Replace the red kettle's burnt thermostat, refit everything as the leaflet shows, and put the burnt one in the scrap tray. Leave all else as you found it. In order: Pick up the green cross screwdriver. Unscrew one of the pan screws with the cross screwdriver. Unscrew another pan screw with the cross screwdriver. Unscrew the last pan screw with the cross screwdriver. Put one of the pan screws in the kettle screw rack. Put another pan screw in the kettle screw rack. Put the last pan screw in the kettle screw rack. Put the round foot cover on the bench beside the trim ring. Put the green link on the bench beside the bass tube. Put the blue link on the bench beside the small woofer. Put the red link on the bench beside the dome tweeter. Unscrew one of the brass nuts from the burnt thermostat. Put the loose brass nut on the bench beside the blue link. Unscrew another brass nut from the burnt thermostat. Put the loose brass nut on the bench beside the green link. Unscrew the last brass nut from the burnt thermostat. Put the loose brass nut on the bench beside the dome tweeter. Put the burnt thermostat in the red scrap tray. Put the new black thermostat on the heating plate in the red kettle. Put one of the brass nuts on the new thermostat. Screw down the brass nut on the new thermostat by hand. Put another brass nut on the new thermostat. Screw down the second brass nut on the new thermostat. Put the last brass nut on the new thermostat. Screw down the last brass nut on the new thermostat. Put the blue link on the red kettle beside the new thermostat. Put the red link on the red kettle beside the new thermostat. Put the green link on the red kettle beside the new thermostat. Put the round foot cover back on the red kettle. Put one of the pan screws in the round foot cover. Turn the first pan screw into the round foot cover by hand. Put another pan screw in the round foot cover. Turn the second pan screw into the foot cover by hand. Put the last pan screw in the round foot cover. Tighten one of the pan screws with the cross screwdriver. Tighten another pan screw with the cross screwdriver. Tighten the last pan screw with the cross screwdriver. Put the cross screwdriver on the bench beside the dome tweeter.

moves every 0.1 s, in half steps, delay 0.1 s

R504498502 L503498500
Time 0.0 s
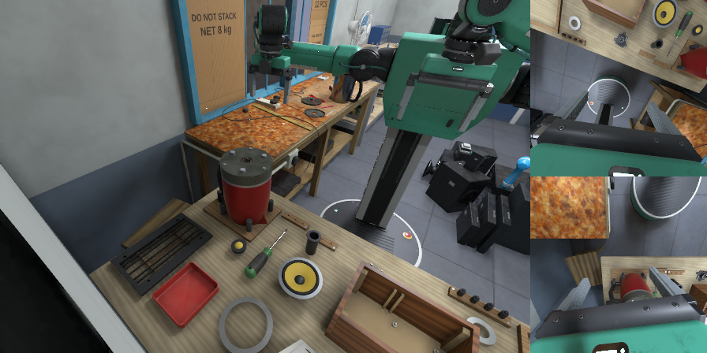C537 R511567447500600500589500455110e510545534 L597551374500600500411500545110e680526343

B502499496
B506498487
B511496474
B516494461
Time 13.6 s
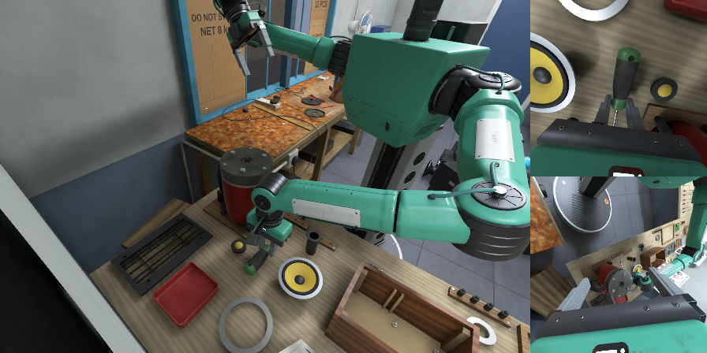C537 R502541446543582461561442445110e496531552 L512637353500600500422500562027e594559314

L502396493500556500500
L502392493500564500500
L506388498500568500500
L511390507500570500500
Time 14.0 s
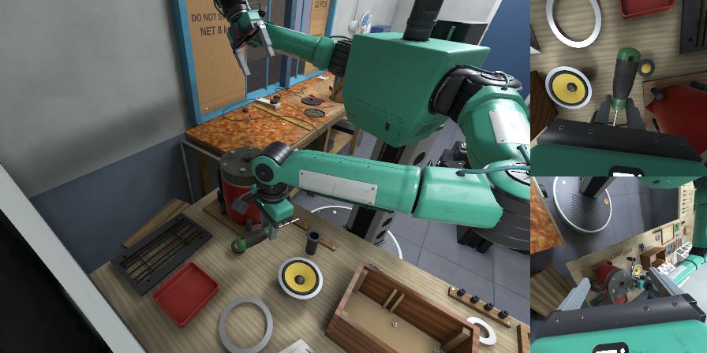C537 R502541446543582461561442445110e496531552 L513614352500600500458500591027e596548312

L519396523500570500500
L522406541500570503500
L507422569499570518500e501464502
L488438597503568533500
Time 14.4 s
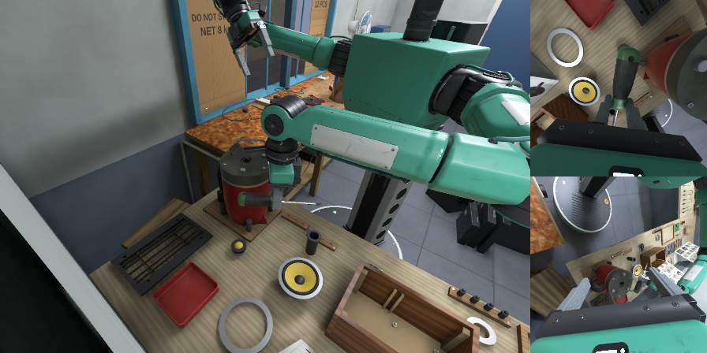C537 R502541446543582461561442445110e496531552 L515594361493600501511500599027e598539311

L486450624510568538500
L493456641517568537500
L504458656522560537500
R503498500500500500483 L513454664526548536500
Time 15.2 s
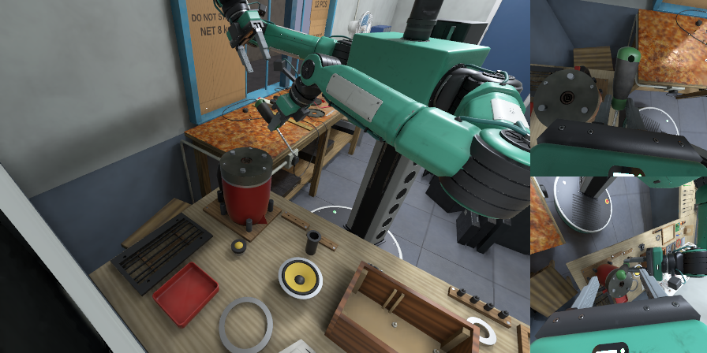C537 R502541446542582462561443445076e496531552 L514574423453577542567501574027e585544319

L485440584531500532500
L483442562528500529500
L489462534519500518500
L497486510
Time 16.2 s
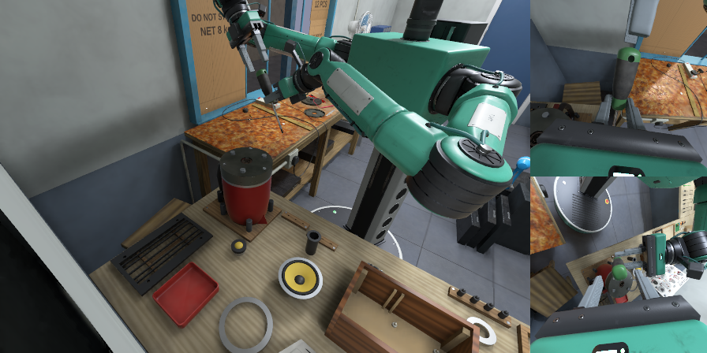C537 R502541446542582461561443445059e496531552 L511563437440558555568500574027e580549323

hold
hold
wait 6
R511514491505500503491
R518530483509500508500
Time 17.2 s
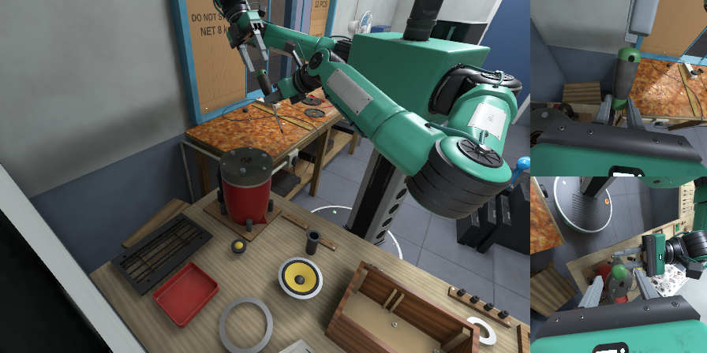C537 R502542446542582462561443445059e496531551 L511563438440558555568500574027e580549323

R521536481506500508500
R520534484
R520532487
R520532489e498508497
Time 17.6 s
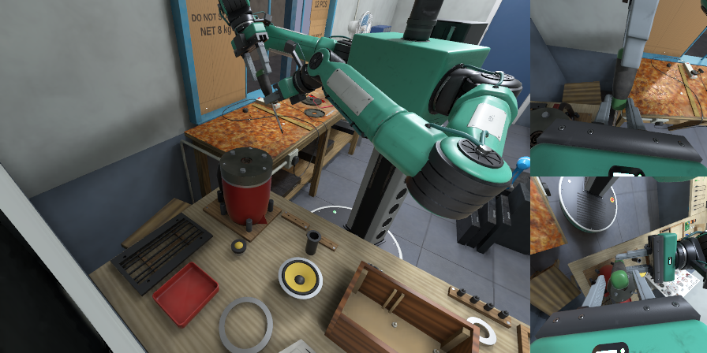C537 R506550442539585465563448443050e495533549 L511563437440558555568500574027e580549323

R520532487e498506497
R517530486
R514524489
R511518491
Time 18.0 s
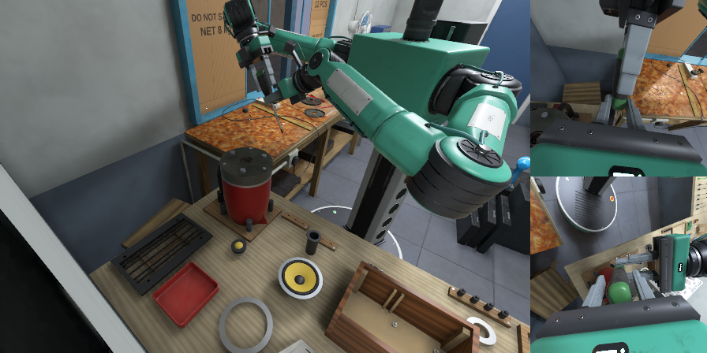C537 R509557440539585465563448443050e494534549 L511563437440558555568500574027e580549323

R509510495
hold
R503498500
R503498500500500500460
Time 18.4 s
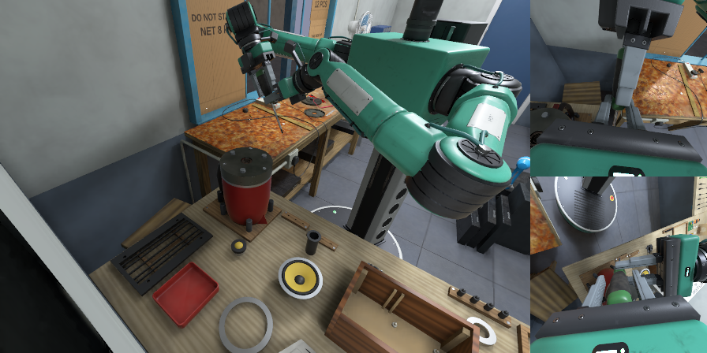C537 R510559439539585465563448443050e494535548 L511563437440558555568500574027e580549323

R502498499500500500460
R502498499500500500460
R503498500500500500470
hold
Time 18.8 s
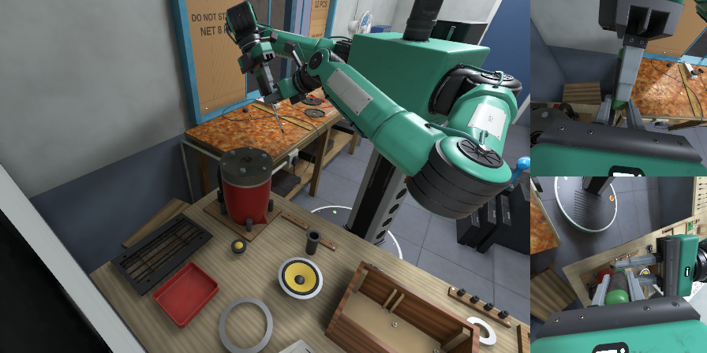C537 R510559439539585465563447443029e494535548 L511563437440558555568500574027e580549323

hold
hold
L503498498501500502522
hold
hold
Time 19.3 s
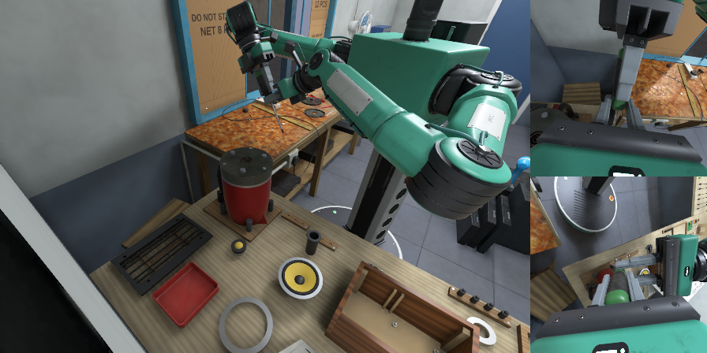C537 R510559439539585465563447443029e494535548 L511563437439557555568500574047e580549323

hold
L512492493
L525478480
L537466470
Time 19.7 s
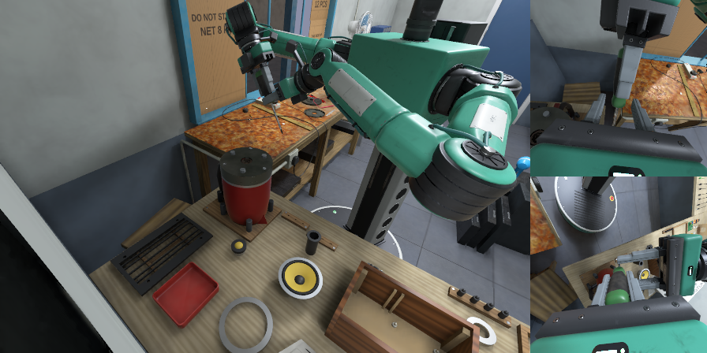C537 R510559439539585465563447443029e494535548 L513561435439557555567500574049e582548321

L544460465
L541462468
L529472479
R502498499 L517484489
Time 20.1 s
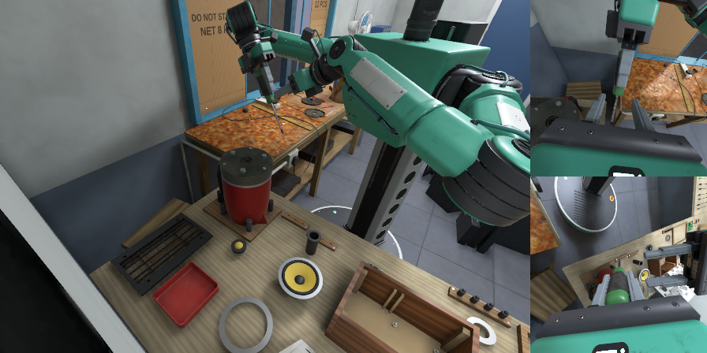C537 R510559439539585465563447443029e494535548 L521554429439557555567500574049e590544316

L509494495
hold
L503498500
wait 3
L501496502
hold
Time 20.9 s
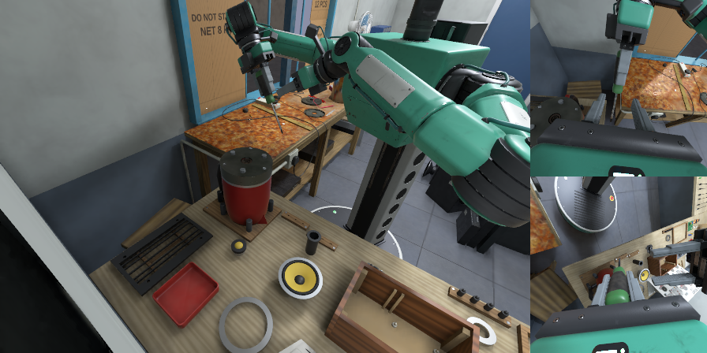C537 R510559439539585465563447443029e494535548 L522553428439557556568500574049e591543315

L503498500
hold
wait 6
R494488479522532498500 L500520446490484488467
R484480454542562498500 L498542392480468475500
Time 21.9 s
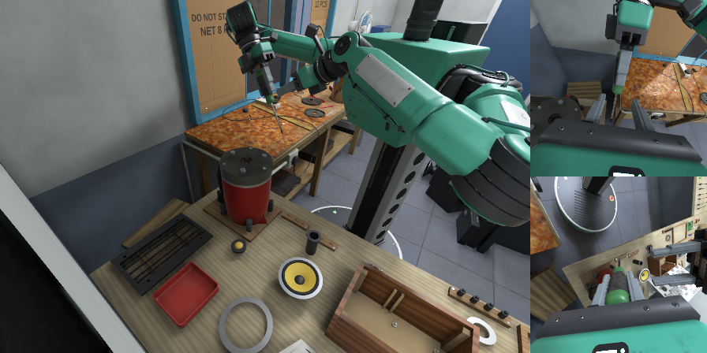C537 R509559438537587467556451434029e493533546 L521555424439561551564500577046e593542314

R472472430546572499500e485426407 L508546356479462471500e570474462
R459472420544576501500e490424395 L519546341481462469500
R455472421538580503500e499428393 L529540341484462467500
R457478424535582508500e506432393 L533536343485462466500
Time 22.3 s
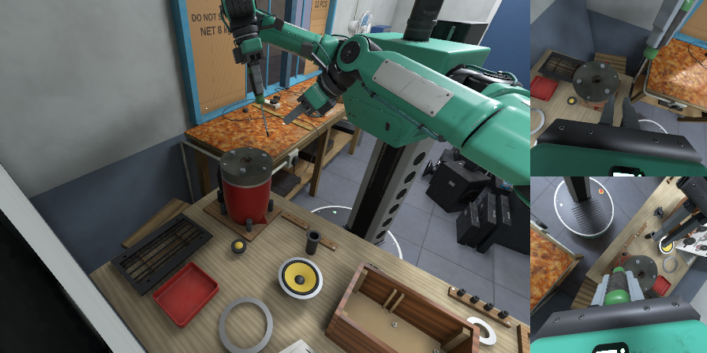C537 R500553421522596481507479403029e491516524 L524565391445580524540499592016e610538306

R468486434532580511500e514438399 L543532348488462466500
R479496445528580513500e520446410 L552530356490462465500
R500506459525584516500e523450423 L558528367491462463500
R516514472521578517500e524456437 L560522383494462464500
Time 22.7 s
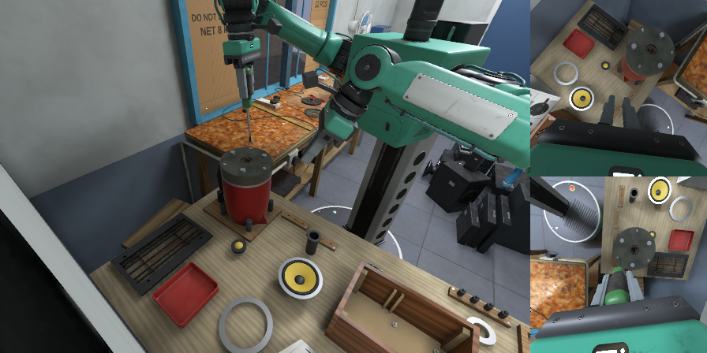C537 R496552408505600495449499414029e495503504 L534572359464593505512499599016e627537301

R516510488512548511500 L565518405498462463500
R507502499504516505500 L568512431500462462500
L567504459503462462500
L562500481504466466500
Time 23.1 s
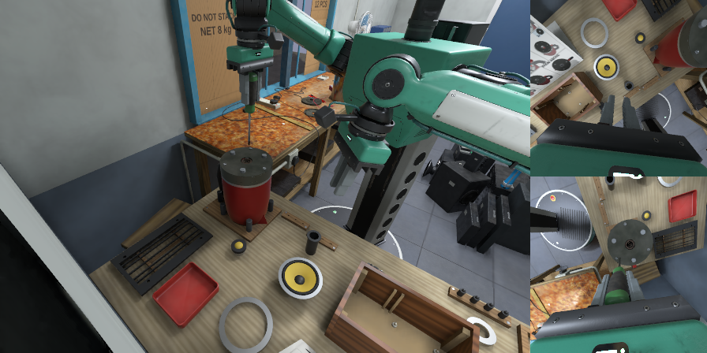C537 R498554406499600500432500427029e497500500 L548575342490600499483499599016e635537300

L539498494501478479500
hold
L502498503500500497500
hold
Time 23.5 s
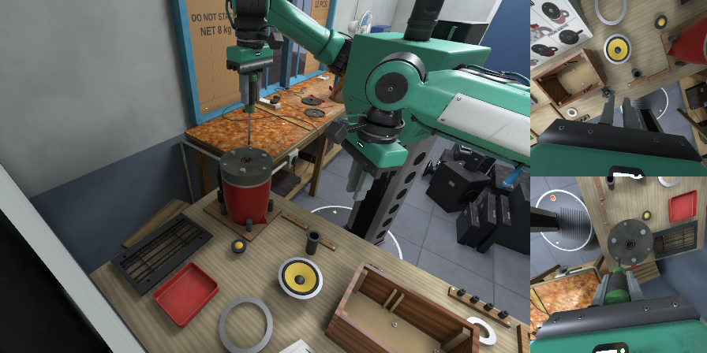C537 R498554406500600500432500427029e497500500 L553576341500600500474500597016e635537300

L500498503500500500500
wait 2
R501498504 L499498506
R499498506
hold
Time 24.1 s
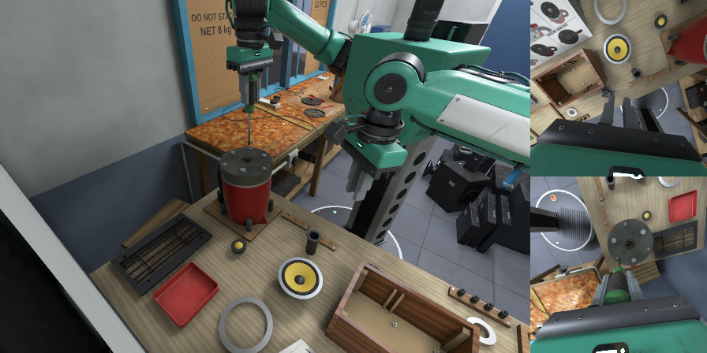C537 R498554407500600500432500427029e497500500 L553576341500600500474500597016e635537300

hold
hold
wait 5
R505502509
R507508515
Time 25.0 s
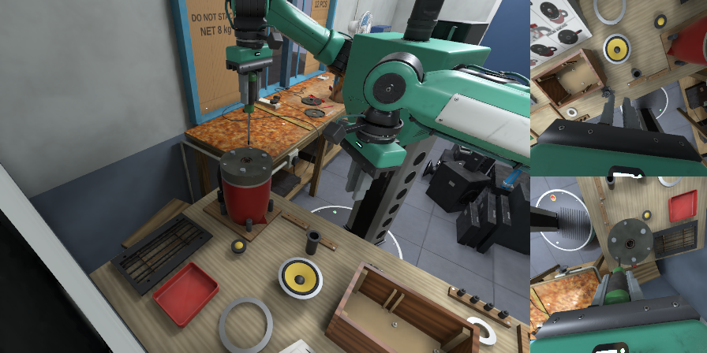C537 R498554407500600500432500427029e497500501 L553576341500600500474500597016e635537300

R507508515
R507506512
R503504507
R502504503
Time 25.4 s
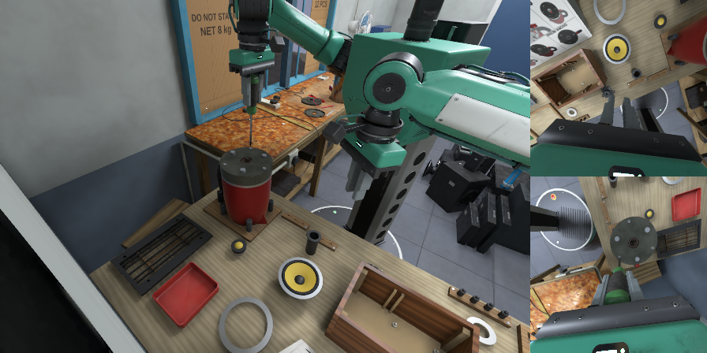C537 R499556409500600500432500427029e497501502 L553576342500600500474500597016e635537300

R502506503
R502506503
R500506503
R500506503
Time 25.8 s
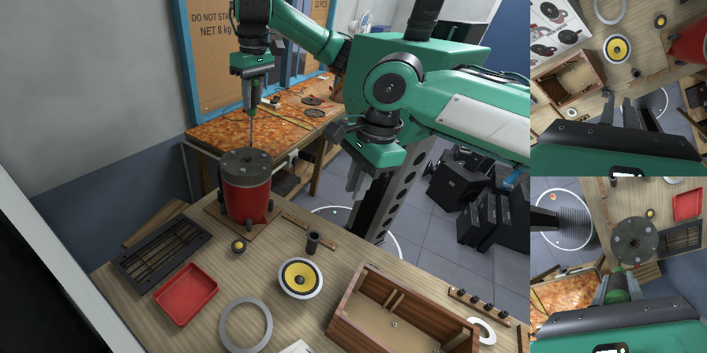C537 R499558409500600500432500427029e496501502 L553576342500600500474500597016e635537300

R500506503
R501504504
R502504503
L500498503
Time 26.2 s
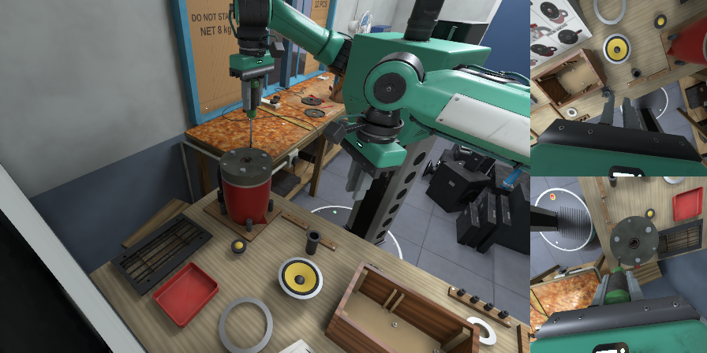C537 R499559409499600500432500427029e496502502 L553576342500600500474500597016e635537300

hold
hold
R499504506499458498500
R501502507500414500500e488526502
R501502507500396500500
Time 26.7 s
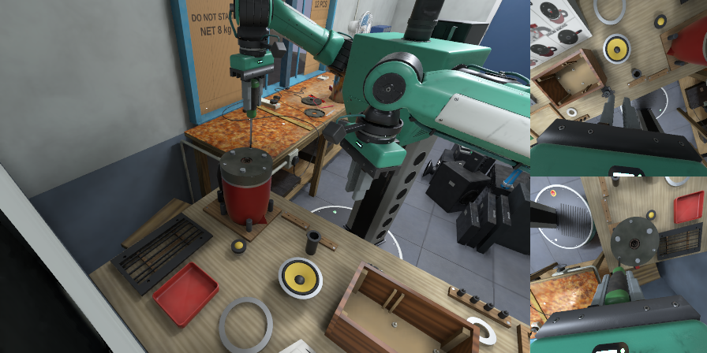C537 R499559409499600500449500414029e495504503 L553576342500600500474500597016e635537300

R501502507502394499500e487528500
R498502507502396499500
R498502507502396499500e489528499
R496502508500396497500
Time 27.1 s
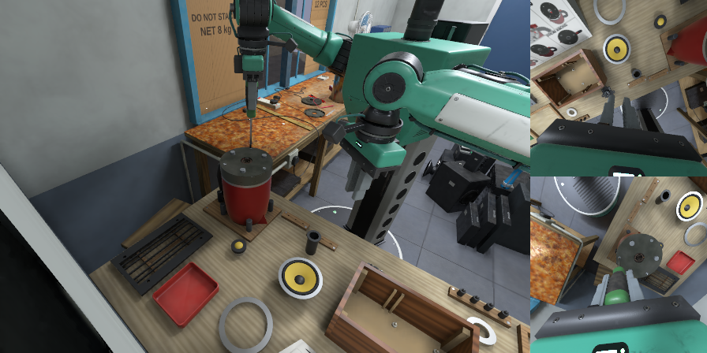C537 R498559410499600500525500403029e493509503 L553576342500600500474500597016e635537300

R496502508502396499500e492524499
R497502505502396499500e492524496
R497502505503396500500
R497502502503396500500e493524491
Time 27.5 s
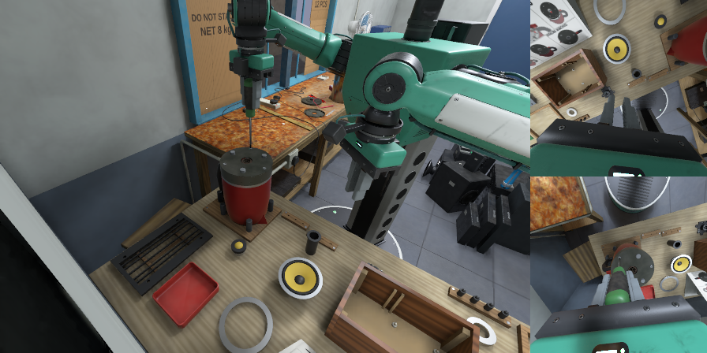C537 R497559411500600500586500449029e491515503 L553575342500600500474500597016e635537300

R496502501502396499500
R496502501500396500500e495520491
R497502502500396500500
R498502501501394502500
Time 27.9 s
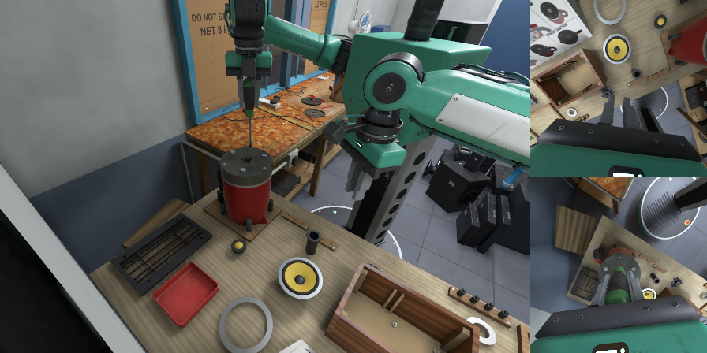C537 R496559410500600500597500525029e490519502 L553576342500600500474500597016e635537300

R500502500501396502500e496518488
R502502499501396502500
R502502499500396500500e497516490
R502502499500394500500
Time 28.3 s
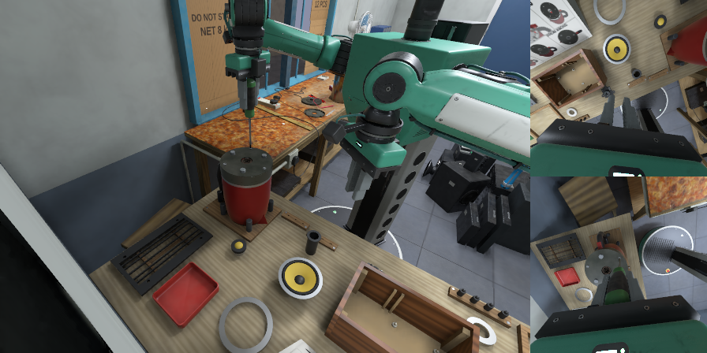C537 R496559409500600500551500586029e489522500 L553576342500600500474500597016e635536300

R503502500500396500500
R503502500500396500500e498516491
R504502499500396500500e503490498
R506502501502396499500e503486498
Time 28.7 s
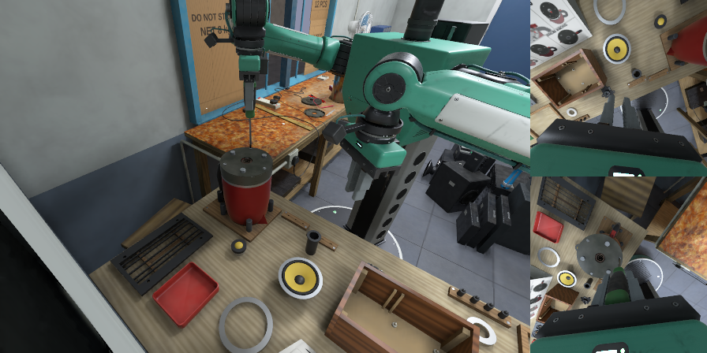C537 R497558409499600500475500597029e489523499 L553576342500600500474500597016e635537300

R506500501500402500500
R504500502499438498500
hold
hold
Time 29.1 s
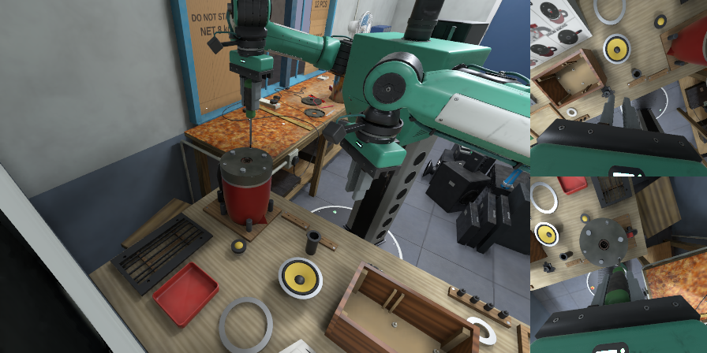C537 R497558408499600500427499568029e489524499 L553576342500600500474500597016e635536300

hold
R501496502
R501492502
R501490502
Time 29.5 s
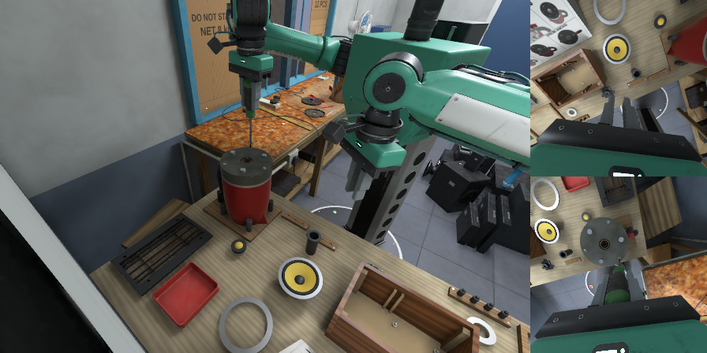C537 R497558408500600500427500568029e489523499 L553576342500600500474500597016e635536300

R502492503500506500500
R501494504500542500500e503488500
R497498505500582500500
R495498507500600500500
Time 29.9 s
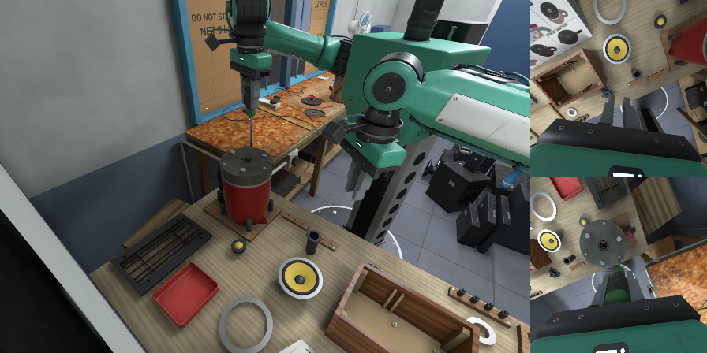C537 R497557408500600500452500588029e489521499 L553576342500600500474500597016e635536300

R498500507500604500500e504484505
R499498506500604500500
R501496507500602500500
R501498507500602500500e505482506
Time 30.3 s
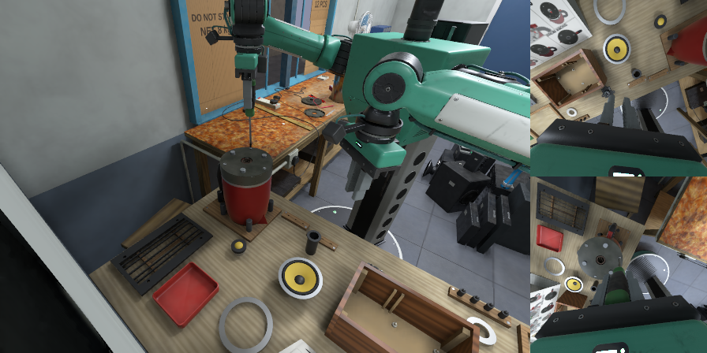C537 R497557409500600500529500596029e490518501 L553576342500600500474500597016e635537300

R499498508500602500500
R502496509500602500500
R503498507500602500500e505482503
R502496506500604500500e507478502
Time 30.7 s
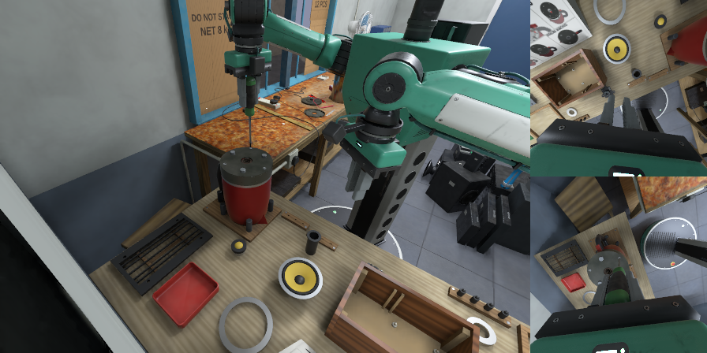C537 R496557410500600500588500548029e491514503 L553575342500600500474500597016e635537300

R505496506500602500500
R507498505500602500500e508478501
R505498503500604500500e510476500
R505498503500602500500
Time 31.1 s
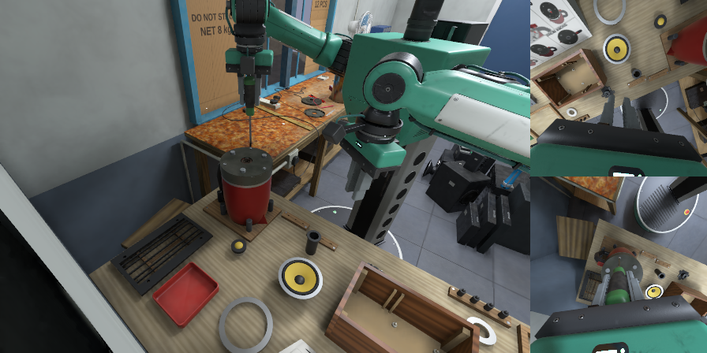C537 R497557411500600500596500472029e493508504 L553576342500600500474500597016e635537300

R505498503500602500500e508478501
R505498503498604501500
R505498503500604500500
R504498502500604500500e512476496
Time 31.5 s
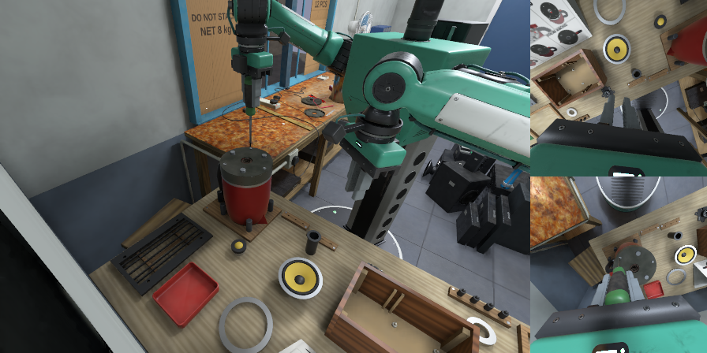C537 R498557411500600500548500412029e495504504 L553576342500600500474500597016e635537300

R502498499500602500500
R503498498498602501500e515472493
R503498498498604501500
R504498499498604501500e517472492
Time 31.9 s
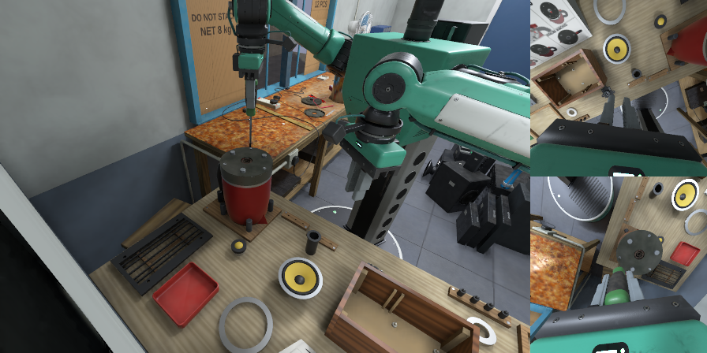C537 R499557410500600500472500404029e498497503 L553576342500600500474500597016e635537300

R503500500500596500500
R503502500500560500500
R501504502
R500508503
